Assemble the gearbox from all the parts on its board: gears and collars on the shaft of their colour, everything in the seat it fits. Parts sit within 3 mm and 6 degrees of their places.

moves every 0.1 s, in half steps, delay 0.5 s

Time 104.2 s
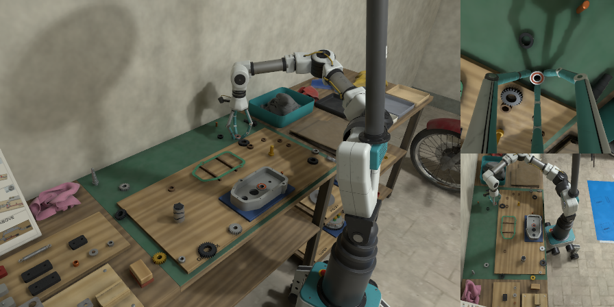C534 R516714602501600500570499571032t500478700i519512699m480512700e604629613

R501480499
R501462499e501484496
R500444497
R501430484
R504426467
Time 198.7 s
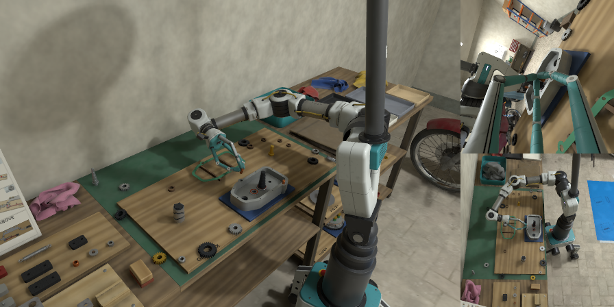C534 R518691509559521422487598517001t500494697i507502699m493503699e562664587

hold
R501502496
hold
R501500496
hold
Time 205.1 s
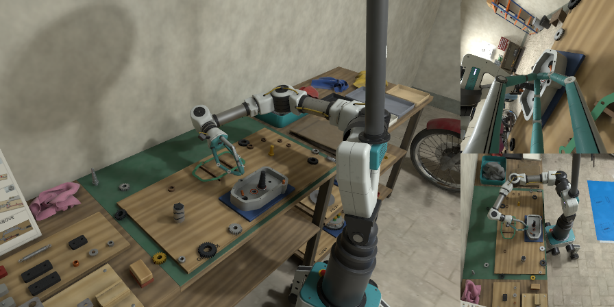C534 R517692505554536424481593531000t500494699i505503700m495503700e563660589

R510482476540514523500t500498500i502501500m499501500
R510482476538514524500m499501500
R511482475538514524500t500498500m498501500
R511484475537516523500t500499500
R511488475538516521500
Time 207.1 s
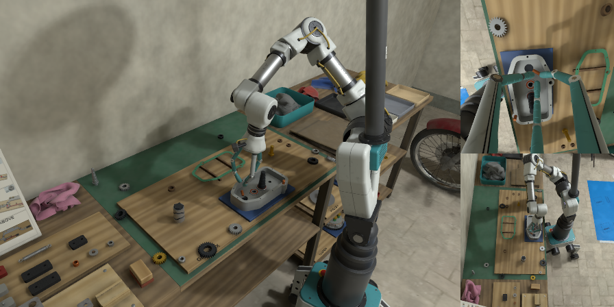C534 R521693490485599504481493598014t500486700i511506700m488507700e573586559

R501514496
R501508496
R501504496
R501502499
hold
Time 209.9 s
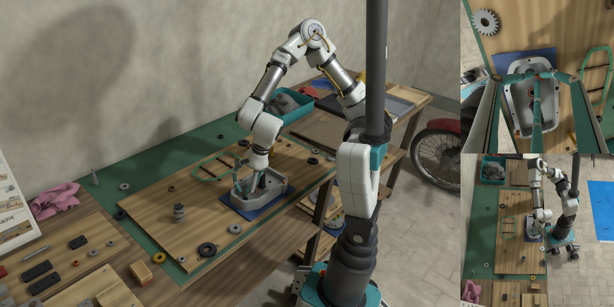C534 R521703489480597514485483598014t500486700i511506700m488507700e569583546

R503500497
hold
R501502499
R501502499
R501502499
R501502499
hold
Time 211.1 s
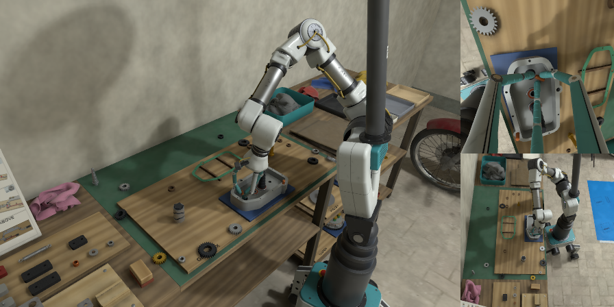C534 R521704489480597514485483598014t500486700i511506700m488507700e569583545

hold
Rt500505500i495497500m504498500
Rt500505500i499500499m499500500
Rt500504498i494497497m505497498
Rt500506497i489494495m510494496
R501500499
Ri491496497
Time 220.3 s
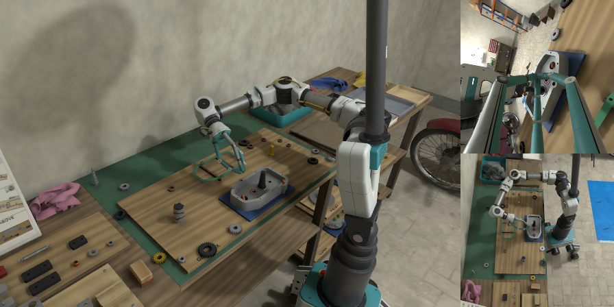C534 R518689503551542425485590540000t500495700i505503700m495504700e564652591

R497514503483494489500
R499518501484494490500
R500524500484494490500
R501528499486496492500
R501526499
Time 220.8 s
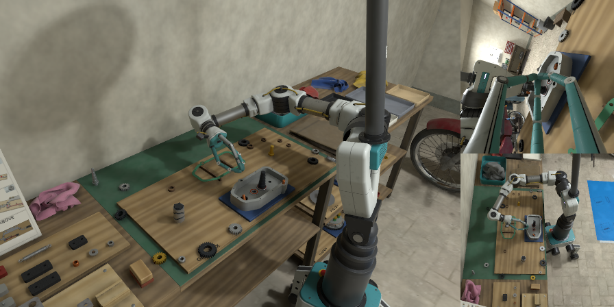C534 R517689505557528423491596528000t500496700i505503700m495503700e562660587

R503518500
R501510499
R503504497500498500500
hold
hold
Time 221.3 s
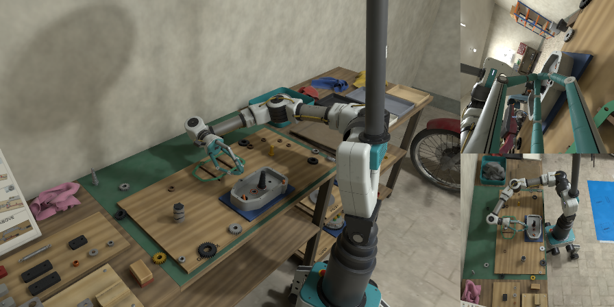C534 R517692506562514423497599516000t500496700i505503700m495503700e559669582

hold
R500490497504500501500
R500482497508502506500t500507497i491494496m507495497e499474507
R501470499514502511500t500508497i489493495m509494496e501456516
R503464500520502514500e504442521
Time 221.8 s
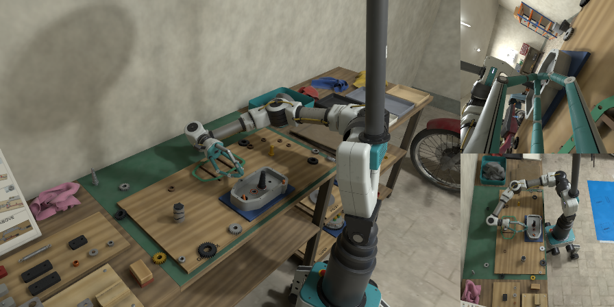C534 R517695506563510423499599512000t500496700i505503700m495503700e559672581

R501458499527502518500t500504498i493496496m505496497
R500458497534504523500t500501499i497498498m502498499
R501460493537504525500t500493500i506503499m495503500
R503466492538506527500t500497500i502501500m498501500
R503474489538504527500t500493500i506503500m495503500
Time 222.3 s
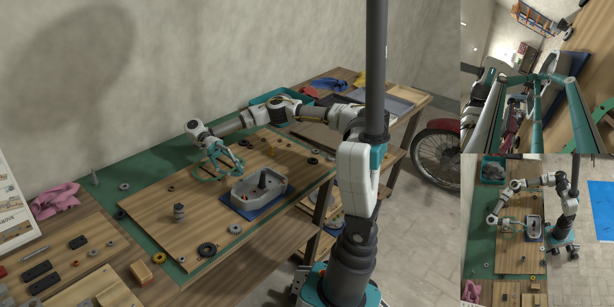C534 R517693506562515423496599516000t500496700i505503700m495503700e559668583

R503478486538504527500t500497500i503501500m498501500
R503482483538504527500t500493500i507504500m493504500e510416501
R503482483538504527500t500498500i502501500m497501500
R503484483538504527500t500494500i506504500m494503500
R503486483538504527500t500497500i502501500m498501500
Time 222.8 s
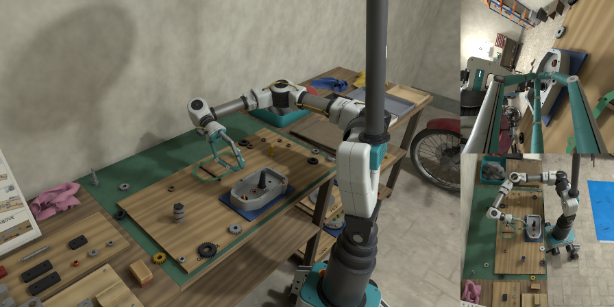C534 R517687506556542428482590539006t500491700i508505699m492505699e561651588

R503490483538504527500t500493500i506504500m494504500
R503492483538504527500t500498500i502501500m498501500
R503496483538504527500t500494500i506503500m494504500e513424476
R504500482538504527500t500498500i502501500m498501500e511426472
R506502483538504527500t500493500i506504500m494504500e513426467
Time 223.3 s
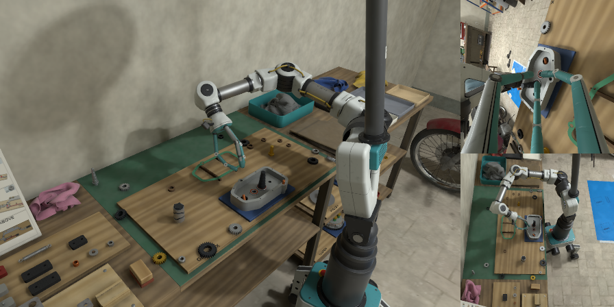C534 R516685504543570443468571562020t500484700i514508699m486508700e564634588

R506504483538504527500t500498500i502501500m498501500e510426462
R504504484538504527500t500493500i506504500m494503500
R504504482537504525500t500498500i502501500m498501500
R504510482535504524500t500493500i506504500m494504500
R503516483533504524500t500498500i502501500m498501500
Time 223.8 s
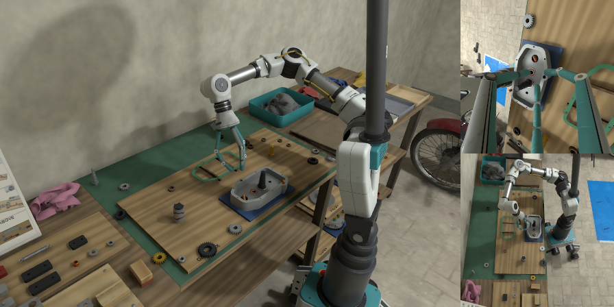C534 R516685502526590465459544580036t500475700i521512700m479512700e566617584

R504524484528504520500t500493500i506503500m494503500
R504532487521502516500t500490500i509505500m491505500
R501538490514502511500t500485500i513508500m487508500e491488469
R500540494508500506500t500484500i514508500m485509500e489500480
R500536497t500484500i515509500m485509500
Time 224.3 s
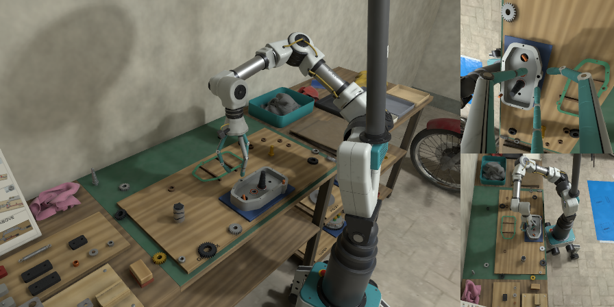C534 R516688500508599490456512589051t500468700i527516700m473516700e567602574

R500528497t500484500i515509500m485508500
R500520497t500485500i514508500m486508500
R500514497
R500508497
R500504497
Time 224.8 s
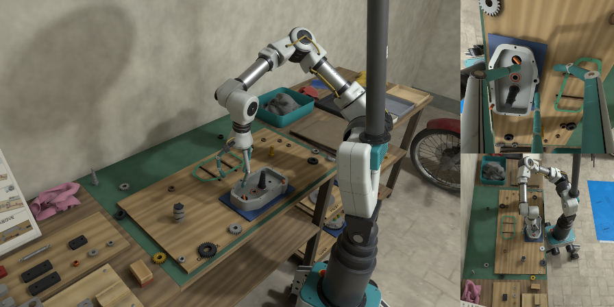C534 R515695499497600505457494590087t500449700i543525700m457525700e566596565

R500502497
hold
hold
hold
R501500499
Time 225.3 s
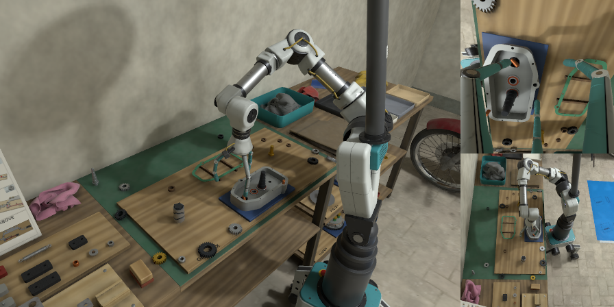C534 R515699499497600506457493590129t500429700i561535700m438535700e564597564

hold
R501504499
R500506497
R500508497
R500506497
R501506496
R500506494
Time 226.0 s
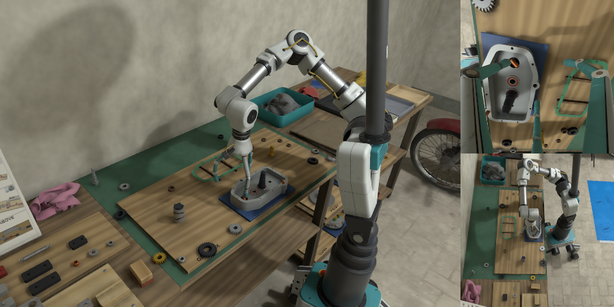C534 R515700499497600506457493590129t500429700i561535700m438536700e564598564

R500506494
R499504496
R500502497
hold
hold
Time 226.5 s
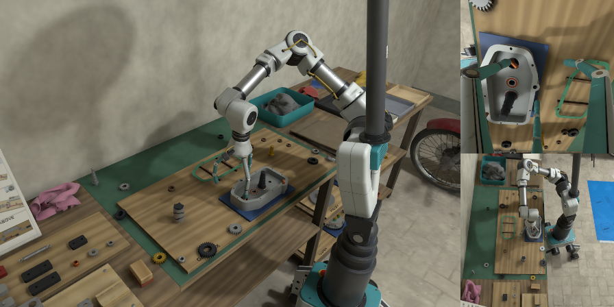C534 R515702499497600506457493590129t500429700i561535700m438536700e564598564

hold
R503500497
hold
R503502500
hold
R501500501
R500500503
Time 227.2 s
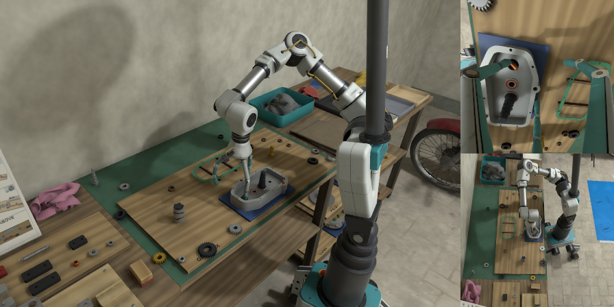C534 R515703499497600506457493590129t500429700i561535700m438536700e563599564

hold
R500500503
R499500501
R499498501
R499498501
hold
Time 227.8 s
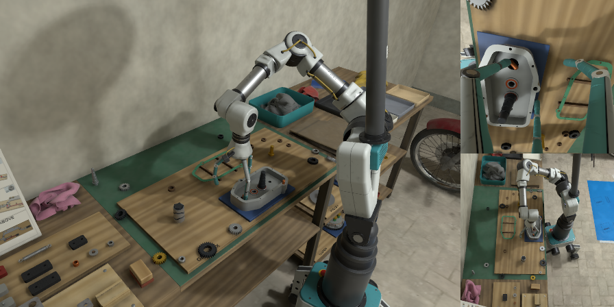C534 R515703499497600506457493590129t500429700i561535700m438536700e563599564

R501500501
hold
R501500501
hold
hold
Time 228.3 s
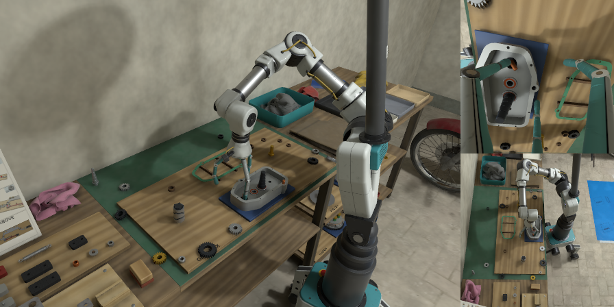C534 R515704500497600506457493590129t500429700i561535700m438536700e563599565

hold
hold
R501498496
R501496496
hold
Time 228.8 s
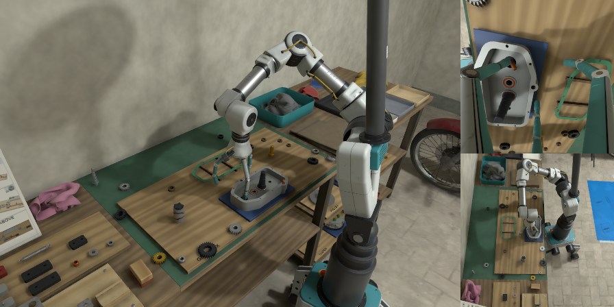C534 R515704501497600506457493590129t500428700i561535700m438536700e564600565

R499496496
R497496494
hold
R497498494
R497498494
R496498496
hold
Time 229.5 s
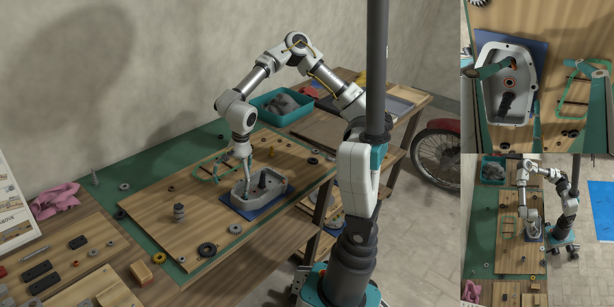C534 R515703501497600506457493590129t500429700i561535700m438536700e564599565

R497500497
hold
hold
R500500500
R501500501
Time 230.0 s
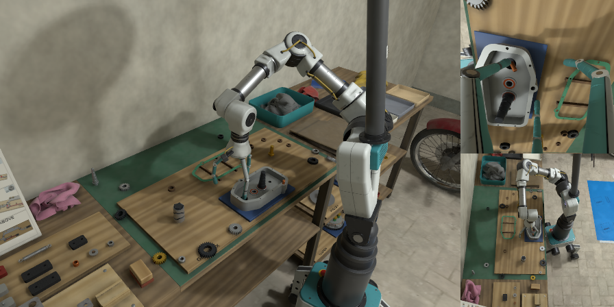C534 R514703500497600506457493590129t500429700i561535700m438536700e563600564

R503500503
R503500503
hold
hold
hold
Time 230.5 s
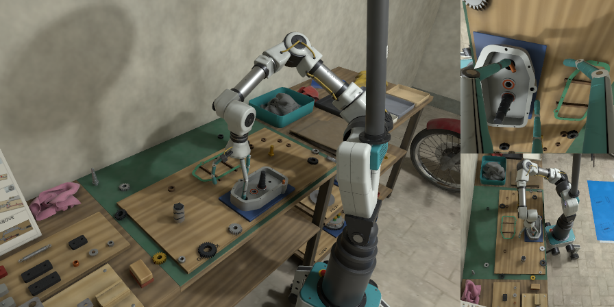C534 R514704500497600506457493590129t500429700i561535700m438536700e563600564

hold
hold
R501500499
hold
R500500500
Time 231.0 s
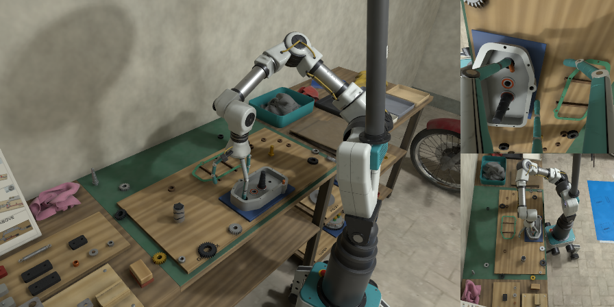C534 R514704501497600506457493590129t500429700i561535700m438536700e563600565

Rt500500499
R500500500
hold
hold
R500500497t500501501
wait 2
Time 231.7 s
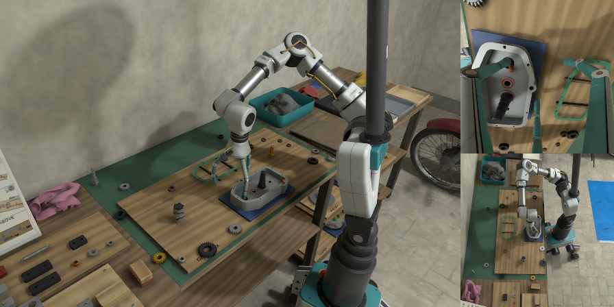C534 R514704501497600506457493590130t500428700i561535700m438536700e563600565

hold
R501500499
Rt500502500
hold
hold
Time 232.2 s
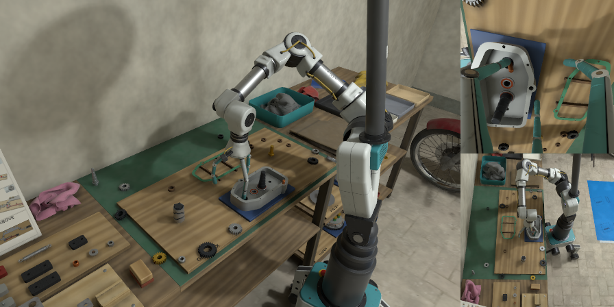C534 R514704501497600506457493590130t500428699i561535700m438536700e563600565

R501500499
hold
hold
R503500497
hold
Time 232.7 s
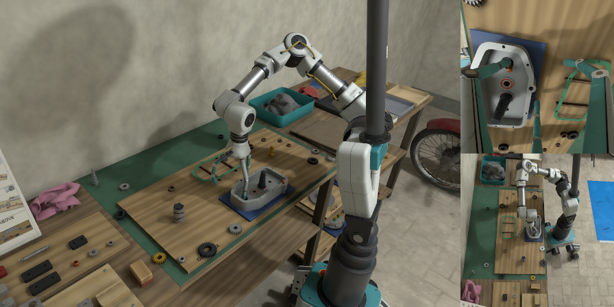C534 R514704501497600506457493590129t500429699i561535700m438536700e563601566

hold
hold
R501500499
hold
R500500500t500501501
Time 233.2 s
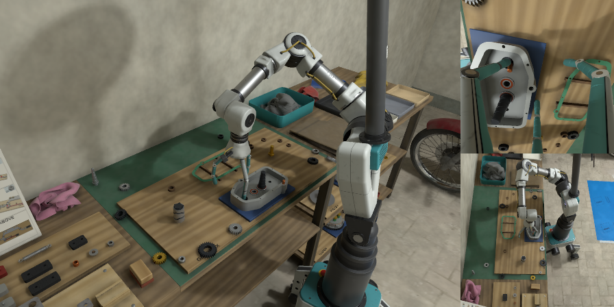C534 R514705501497600506457493590129t500429699i561535700m438536700e563601566

R500500500e501498499
hold
hold
Rt500502500
hold
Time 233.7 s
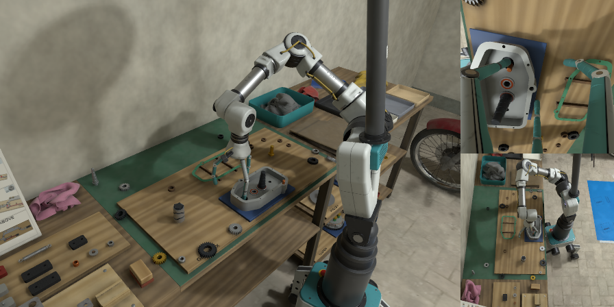C534 R514705501497600506457493590129t500429699i561535700m438536700e563601566

hold
hold
Rt500503500
hold
hold
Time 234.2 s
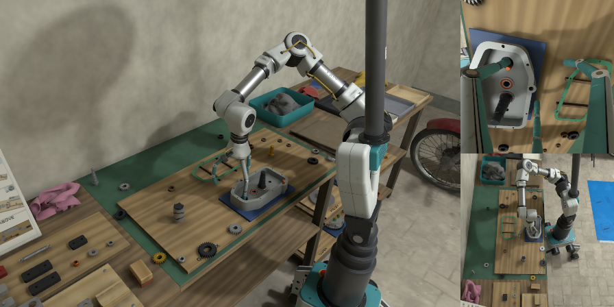C534 R514705501497600506457493590130t500428700i561535700m438536700e563600565

hold
R500498497
R499496496
R500496494t500503500
hold
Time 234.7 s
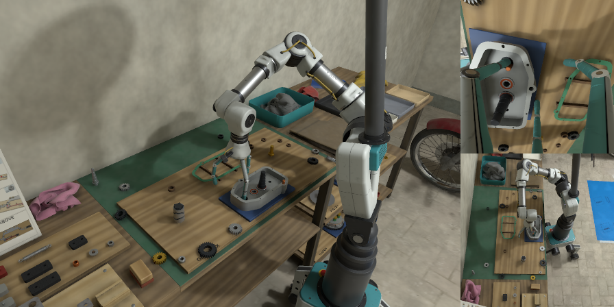C534 R514705501497600506457493590130t500428700i561535700m438536700e563600565

hold
R501496496t500501500
R501492496
R501486496
R501480496t500499500
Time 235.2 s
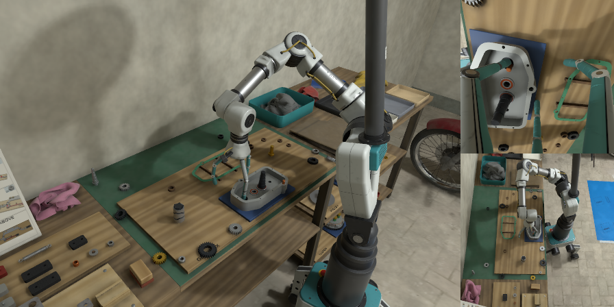C534 R514705501497600506457493590129t500429699i561535700m438536700e563600565

R501476496
R501474496
R500474494t500502500i499499500m501499500
R503474492500498500500t500507500i493496500m507496500
R506478489500496500500t500505500i497498499m503498499
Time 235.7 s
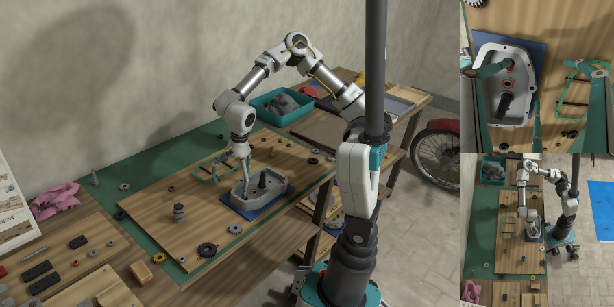C534 R514704501497600506457493590128t500430699i561535700m438536700e563599565

R510484484499494499500t500505500i497498500m503498500
R513490482497492497500t500509500i494497500m506497500
R514492477496490499500t500512500i489494500m511494500
R513494476496488499500t500512500i490494500m510494500
R514492475496488499500t500512500i490494500m510494500
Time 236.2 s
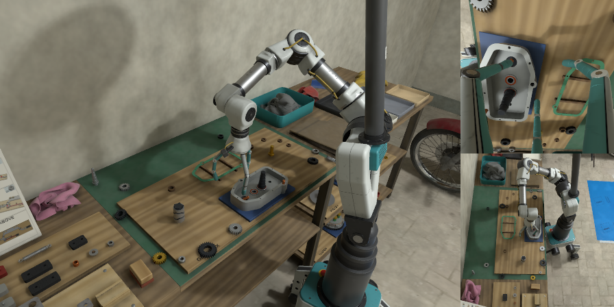C534 R514698500497600506456493590119t500434699i557533700m442533700e565598565

R514492475497488497500t500512500i490494500m510494500
R517492475497488497500t500512500i490494500m510494500
R517494475497488497500t500512500i490494500m510494500
R517496477497488497500t500512500i490494500m511494500e497502500
R517498480497490497500t500512500i489494500m511494500
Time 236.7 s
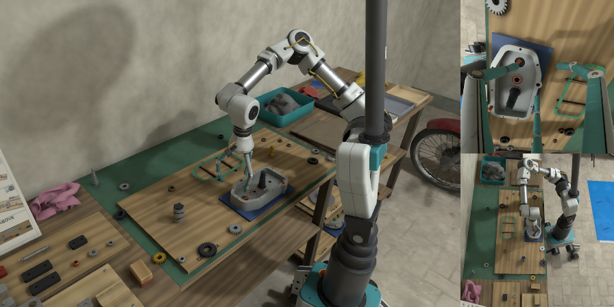C534 R516697497497600504451496587094t500448699i547527700m453527700e565598565

R517504480497492500500t500512500i489494500m511494500
R514510480t500511500i489494500m511494500
R510514484t500505500i490494500m510494500
R507514487t500504500i495497500m505497500
R506512489t500501500i499499500m501499500
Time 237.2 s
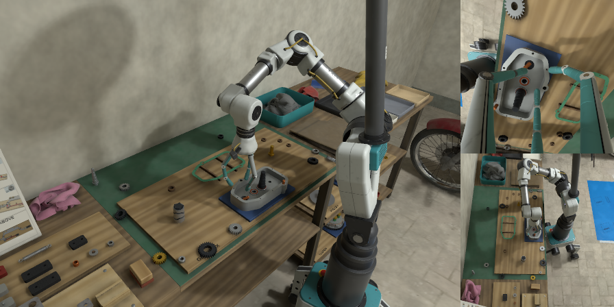C534 R520696492499600501443499582052t500471699i529517700m471517700e564598564

Rt500506499i495497498m505497498
Rt500501500i498499500m502499500
R501500496t500503499i496498499m504498499
Rt500498501i501500501m500500501
hold
